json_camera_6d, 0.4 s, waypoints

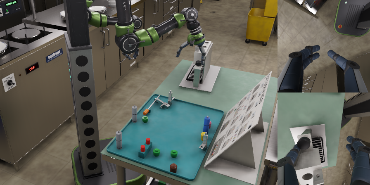R 278 -187 1676, -18 80 57, -91 -35 21, 122, tips 0 -71 145, 12 68 147, -12 68 147. L -46 -240 2080, 18 81 56, -93 33 -18, 20, tips 0 19 145, 12 -18 147, -12 -18 147. Base. Camera 1772, 0 -86 -51
{"right": {"position": [0.278, -0.187, 1.676], "rotation": [-0.364, 0.480, -0.798, -0.914, -0.350, 0.206], "gripper": 0.122, "thumb": [0.000, -0.071, 0.145], "index": [0.012, 0.068, 0.147], "middle": [-0.012, 0.068, 0.147]}, "left": {"position": [-0.046, -0.240, 2.080], "rotation": [0.332, 0.485, -0.809, -0.925, 0.334, -0.180], "gripper": 0.020, "thumb": [0.000, 0.019, 0.145], "index": [0.012, -0.018, 0.147], "middle": [-0.012, -0.018, 0.147]}, "base": [0.000, 0.000, 0.000]}

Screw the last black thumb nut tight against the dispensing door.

{"right": {"position": [0.274, -0.180, 1.665], "rotation": [-0.372, 0.475, -0.797, -0.910, -0.356, 0.213], "gripper": 0.107, "thumb": [0.000, -0.067, 0.146], "index": [0.012, 0.068, 0.146], "middle": [-0.012, 0.067, 0.147]}, "left": {"position": [-0.046, -0.240, 2.080], "rotation": [0.332, 0.485, -0.809, -0.925, 0.335, -0.179], "gripper": 0.021, "thumb": [0.000, 0.019, 0.145], "index": [0.012, -0.018, 0.147], "middle": [-0.012, -0.018, 0.147]}, "base": [0.000, 0.000, 0.000]}
